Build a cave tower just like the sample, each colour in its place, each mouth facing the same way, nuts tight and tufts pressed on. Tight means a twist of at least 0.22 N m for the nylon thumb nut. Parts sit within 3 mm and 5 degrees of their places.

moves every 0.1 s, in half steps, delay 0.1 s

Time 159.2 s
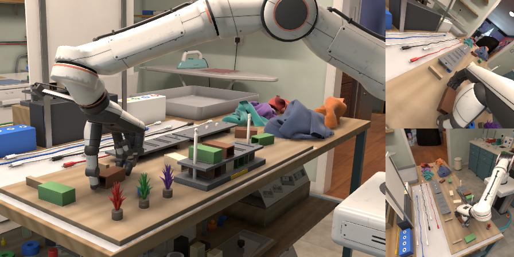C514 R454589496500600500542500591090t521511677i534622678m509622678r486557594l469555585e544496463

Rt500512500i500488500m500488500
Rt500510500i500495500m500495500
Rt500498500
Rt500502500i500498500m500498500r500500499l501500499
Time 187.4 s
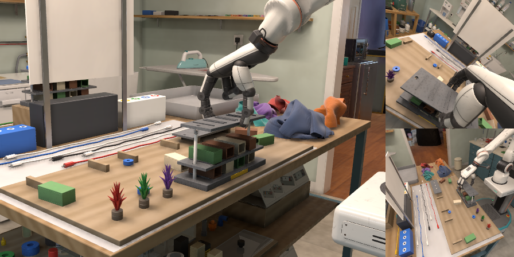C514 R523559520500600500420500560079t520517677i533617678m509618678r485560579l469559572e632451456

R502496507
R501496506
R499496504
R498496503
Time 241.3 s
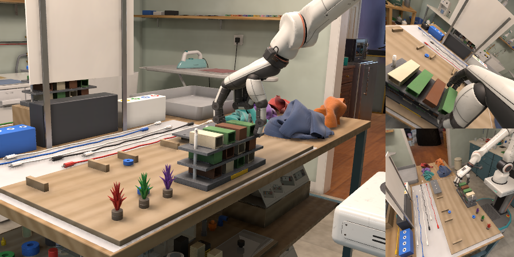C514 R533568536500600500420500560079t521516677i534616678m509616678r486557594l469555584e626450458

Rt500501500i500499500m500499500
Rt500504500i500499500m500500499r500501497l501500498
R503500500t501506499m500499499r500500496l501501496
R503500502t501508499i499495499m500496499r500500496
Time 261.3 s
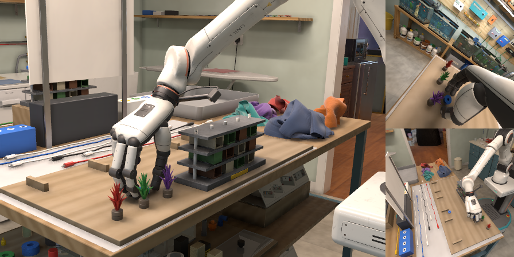C514 R477590479500600500432500427037t522535677i533595678m509593678r486557594l470556585e574466479

Rt500515499i500489500m500489500
Rt500513499i500491500m500495500
Rt500506499i500496500m500499500
Rt500508497i500500499m500498498r500500499l500500499
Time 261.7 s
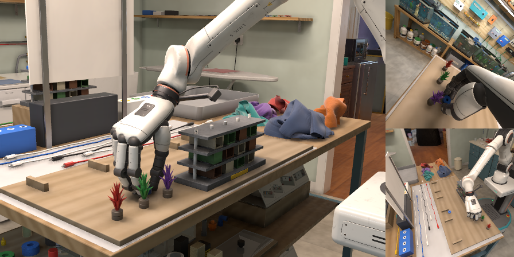C514 R477590479500600500432500427020t522542678i534584678m509583679r486557594l470556585e574466479

Rt500512496i499498499m499495498r500500496l500500497
Rt501517495i499496498m499494497r500500496l501501496
Rm500495498r500500496l501501496
Rm500495498r500500496l501501496
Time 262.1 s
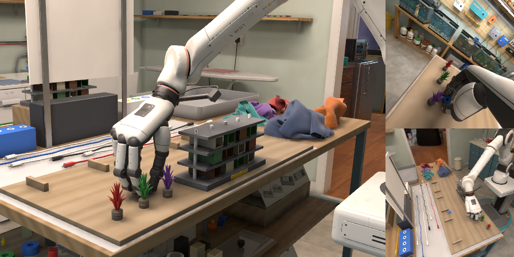C514 R477590479500600500432500427018t522543677i534584678m509582678r486557590l470556581e574466479

Rr500500496l501501497
Rt501514497r500501496l501501497
Rr500501496l500501497
R501498498
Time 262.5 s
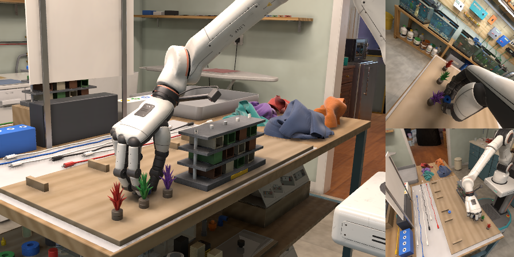C514 R477590479500600500432500427018t522544677i534585678m509582678r486558585l470558577e574466479

R503476500r499501496l500501497
R504452501500498500500
R509438504500492500500i499494498r500501497l500501498
R513440509500486500500r500502498
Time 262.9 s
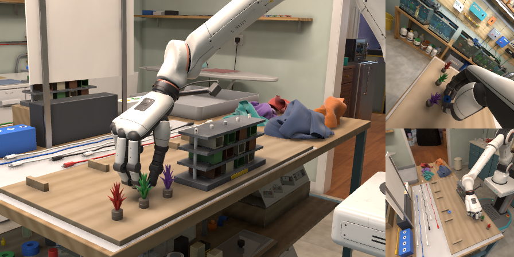C514 R477583479500600500433500426018t522545677i534585678m509582678r486559581l469559573e578463478

R519446519500478500500
R525452523500470500500
R527456525500466497500
R529456524500464497500
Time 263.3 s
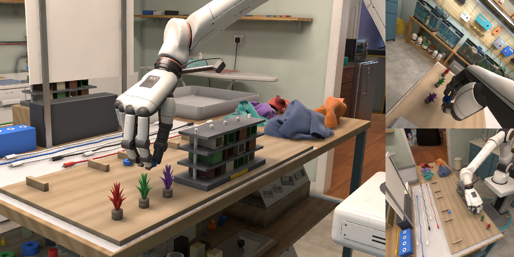C514 R481572483499600500448500415018t522545677i534585678m509582678r486560580l469559573e580462480

R529456524500464497500
R529458524500464497500
R528458526500464497500
R528456526501464496500
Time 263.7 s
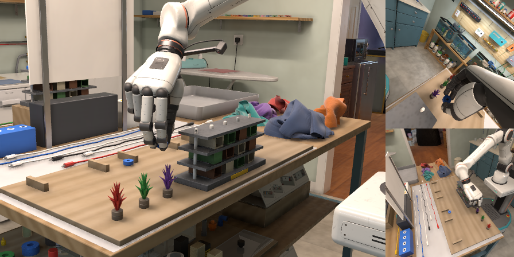C514 R486563488498600500473499404018t522545677i534585678m509582678r486560580l469559573e579463482

R528456523501464496500
R526458522501464496500
R525466521501470496500
R520478517501476496500
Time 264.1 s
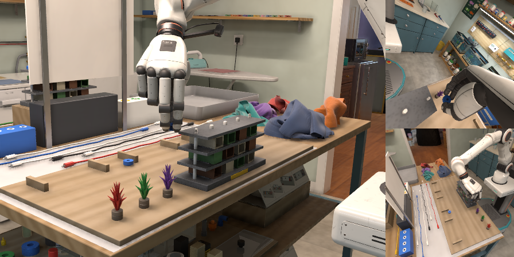C514 R492554493498600500500500400018t522545677i534585678m509582678r486560580l469559573e578464483

R517492510500486497500
R516502505500496497500
R516506502
R512504501t499512496r499501499
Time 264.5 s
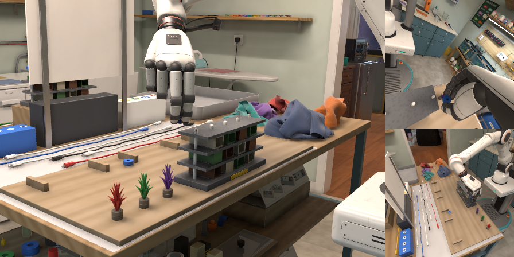C514 R495553495499600500508500400018t522545677i534585678m509582678r486560580l469559573e578465484

R507502500
R506500502
hold
hold
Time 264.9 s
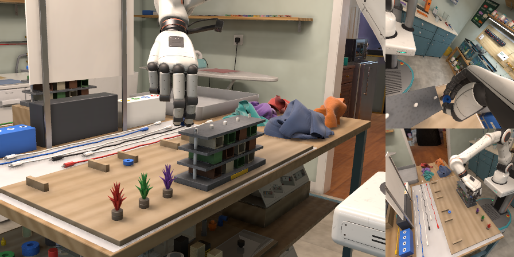C514 R496554495500600500508500400018t521544677i534585678m509582678r485561579l469559573e578464484

hold
R519498501
R534498505
R538498506
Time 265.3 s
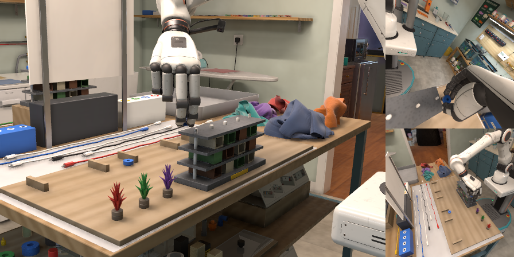C514 R500554496500600500508500400018t521544677i534585678m509582678r485561579l469559573e581463483

R532500504t501512497m500494497r500501500
R522502504
R513502502
R507504500
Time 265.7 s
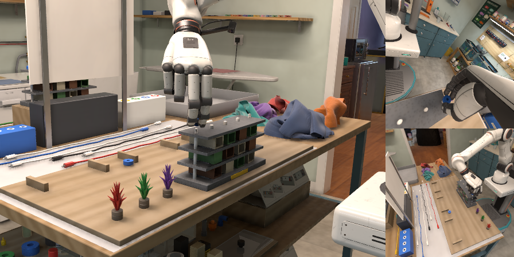C514 R504554496499600500508500400018t522544677i534585678m509582678r486561580l469559573e584461483

R504506501
R502506501
R503506500
R503508500
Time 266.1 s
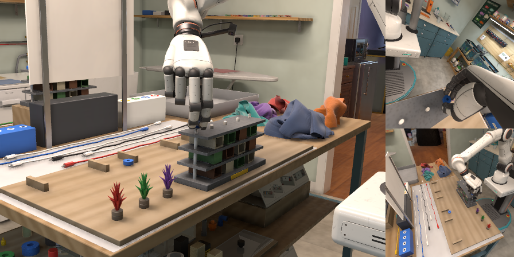C514 R504556496500600500508500400018t522544677i534585677m509582677r486561580l469559573e583461483

R503508500
R503508500
hold
hold
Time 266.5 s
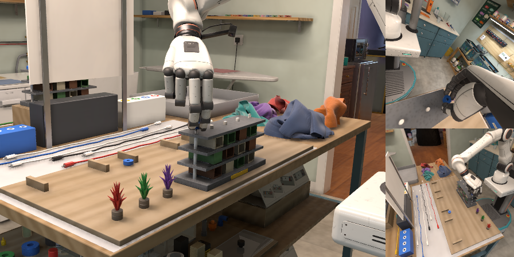C514 R504556496500600500508500400018t522544677i534584677m509581677r486561580l469559573e583461483

R499504502
hold
R498504499
R500504497
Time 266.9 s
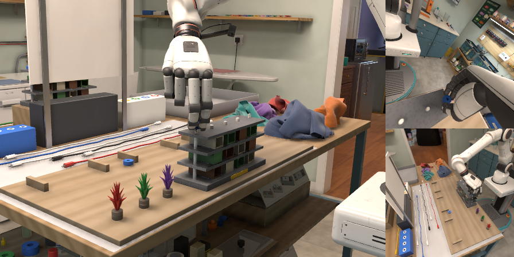C514 R504556496500600500508500400018t522544677i534584677m509582677r486561580l469559573e583462483

R502504497
R505500496
R507496498
R508494499
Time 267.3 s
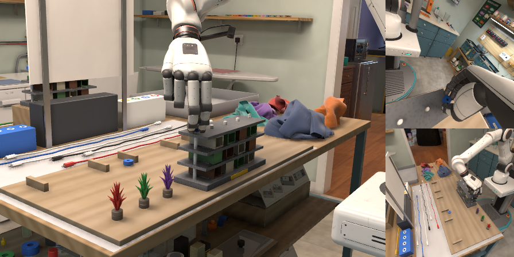C514 R504557496500600500508500400018t521544677i534584677m509582677r486561580l469559573e583461483

R510496500
R509496502
R509496504
R509496504
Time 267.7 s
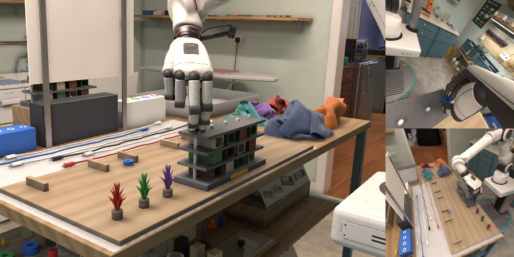C514 R504557496500600500508500400018t520544677i534584677m509583678r486561580l469559573e583461483

R508496506
R505496506
R501498506
Rt504512498i498493498m500493498
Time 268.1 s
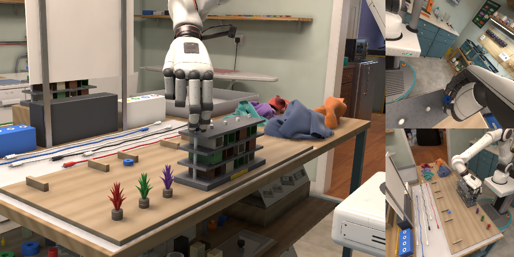C514 R504557496500600499508500400018t520545677i534585678m509583678r486561580l469559573e583462483

R500498503
R499498502
R503500500
R507500500t499511497m499493497
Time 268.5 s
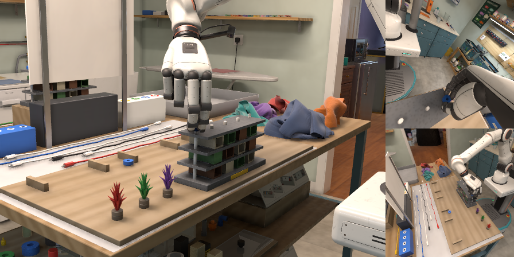C514 R504557496500600500508500400018t523545677i533586678m509582678r486561580l469559573e583462483

R507500500
hold
R504502501
hold
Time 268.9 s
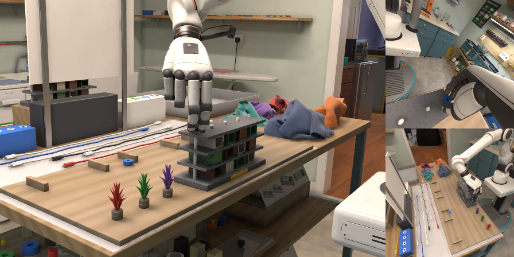C514 R504557496500600500508500400018t522545677i533585678m508582678r486561580l469559573e583462483

hold
R503502502500516500500t501514496i499492498m500493497
R505504504500536500500t501519494i499490497m500491496
R505504504500564500500
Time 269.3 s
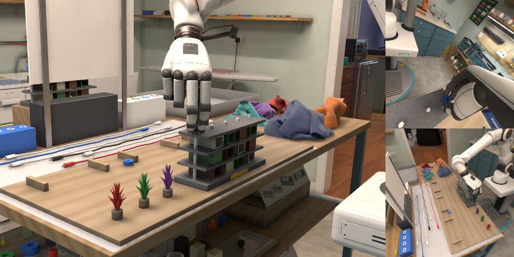C514 R504557496500600500495500400017t522545677i534584678m509582678r486561580l469559573e586460483

R505504504502588501500
R505502504500600503500
R505502504500600503500
R505502504502590504500i497490496
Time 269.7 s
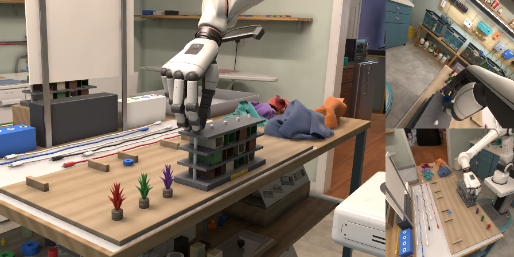C514 R504557496502600499431501428017t521545677i534584678m509582678r486561580l469559573e602453475

R505502504502582504500
R505500504502574504500
R505500504503558502500
R503500502503548502500
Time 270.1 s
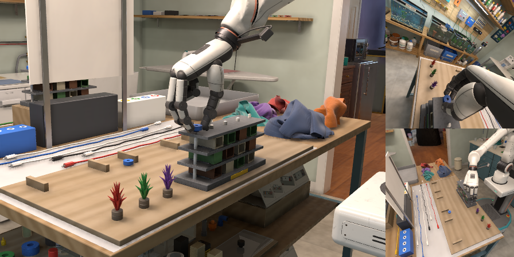C514 R504558497501600499403501475017t522546677i533585677m509582678r486561580l469559573e616450466

R503500502503546502500
R505500504502544501500
R503500502502540501500
R503500502503536500500
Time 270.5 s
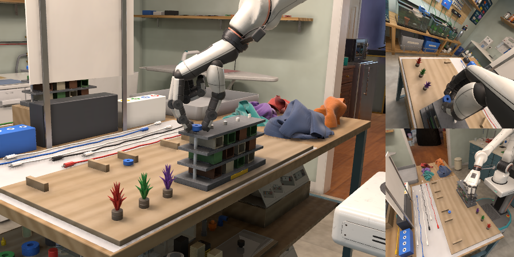C514 R504558497500600499400500508017t522545677i533585677m509582678r486561580l469559573e623450462

R503500502503532500500
R503500502502530501500
R503500502502530501500
R503500502501532498500
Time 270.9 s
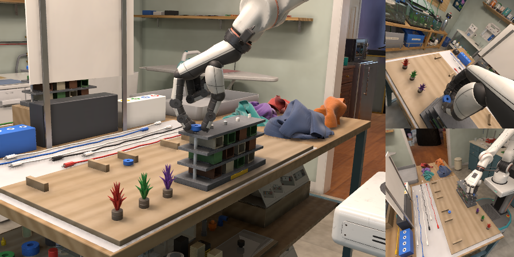C514 R504558497500600499405500532017t522545677i533585677m509582678r486561580l469559573e626450461

R503500502501534498500
R503500502501534498500
R503500502500536500500
R503500502500536500500
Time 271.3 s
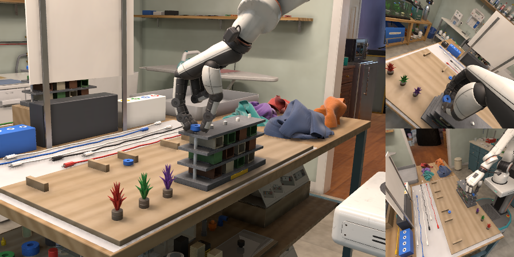C514 R504558497500600499417500556017t522545677i533585677m509582678r486561580l469559573e626450461

R503500502501536498500
R503500502501538498500
R503500502501554498500
R503502502500572500500
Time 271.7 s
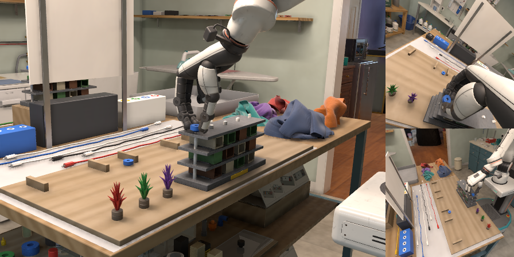C514 R505558497500600499440500580017t522545677i533585677m509581678r486561580l469559573e622450462

R503502502500582500500
R503502502500590497500
R502502501500594497500
R502502501500600497500
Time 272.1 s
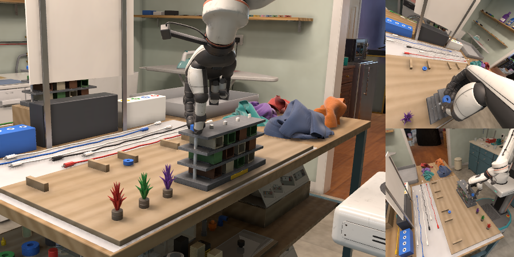C514 R505558497498600500503500600017t522544677i533584677m509581677r486561580l469559573e604452463

R504502501498602496500
R503504502497600498500
R503504502497602498500
R504504501497600498500
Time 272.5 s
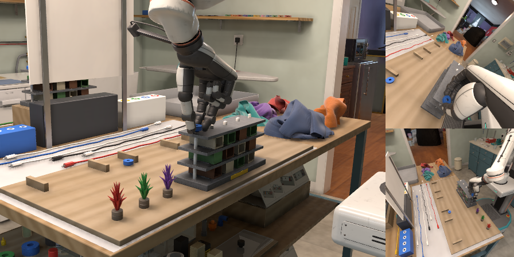C514 R505557497499600501572500569017t521543677i533583677m509580677r486561580l469559573e583459465

R504504501497602498500
R504504501496600499500
R503504502494600501500
R503504502494600501500
